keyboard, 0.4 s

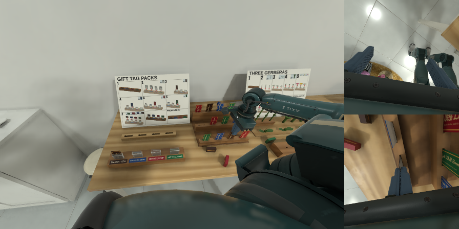R 313 453 370, 0 100 0, -10 0 100, 0. L -485 321 23, 0 100 0, 88 0 47, 110. Base. Head -28 42. Camera 534, 0 67 74, 100 0 0

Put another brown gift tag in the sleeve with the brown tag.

R> a3 r26 w1
